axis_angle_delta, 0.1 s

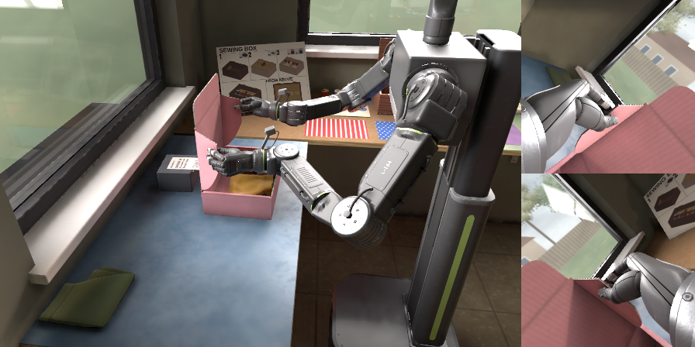R 603 -162 225, 87 49 0, 49 -87 0, 0, tips 13 31 105, 18 44 105, 4 44 105, -11 43 103, -23 46 91. L 598 157 224, 88 -47 -1, -47 -88 0, 0, tips 12 -30 105, 18 -43 106, 4 -44 104, -11 -42 103, -23 -42 92. Base. Camera 295 1093 753, 15 -84 -52, -98 -17 -1

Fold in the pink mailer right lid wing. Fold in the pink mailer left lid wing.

right position: -0.8 0.9 -0.3; rotation: 0.00 0.04 -1.00 2.3; gripper: 0.1; thumb: -0.1 0.6 -0.2; index: 0.0 -0.2 -0.1; middle: 0.0 -0.3 -0.1; ring: 0.1 -0.4 -0.1; little: 0.0 0.0 0.0
left position: -0.6 -0.9 -0.2; rotation: -0.18 -0.11 0.98 2.6; gripper: 0.0; thumb: -0.1 -0.5 -0.2; index: -0.1 0.4 -0.2; middle: 0.0 0.0 0.0; ring: 0.1 0.4 -0.2; little: 0.0 0.0 0.0
base: 0.0 0.0 0.0
